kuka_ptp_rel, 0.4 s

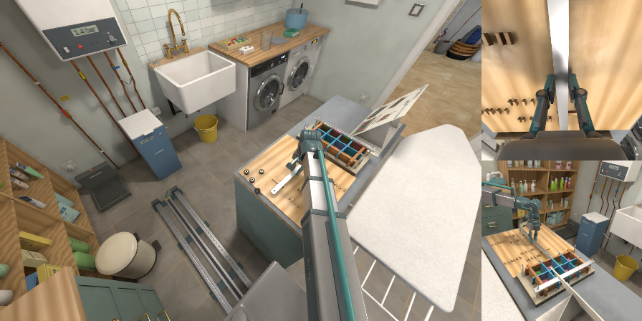R joints -38 89 96 96 0 -89 38, 560 406 878, 0 0 -100, 0 100 0, 21. Torso joints 630. Base. Camera 6 225 1613, 42 45 -79, 73 -68 0

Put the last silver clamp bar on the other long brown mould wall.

PTP_REL {A1 0.02, A2 2.55, A3 -0.1, A4 -0.1, A5 0.00, A6 -2.57, A7 -0.01}
GRIP(0.5)
